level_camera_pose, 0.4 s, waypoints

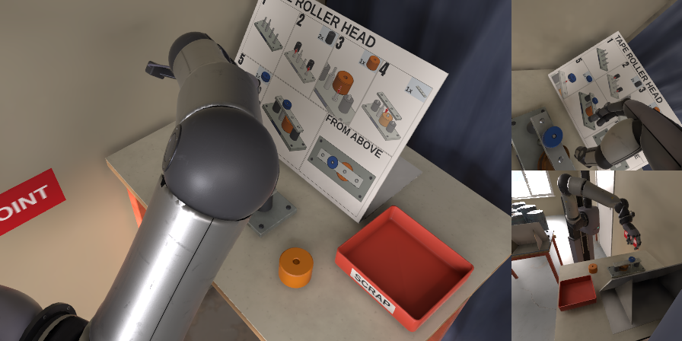R -33 565 626, 0 100 0, 57 0 82, 44, tips 13 13 104, 20 68 105, 5 71 105, -8 34 54. Base. Camera 747, 0 75 67, 100 0 0
R492641407500600500557500582044t500500500i500500500m500500500r500500500 B500500500

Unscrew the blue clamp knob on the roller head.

R488664409500600500591500541055t500493500i500505500m500503500r500500501
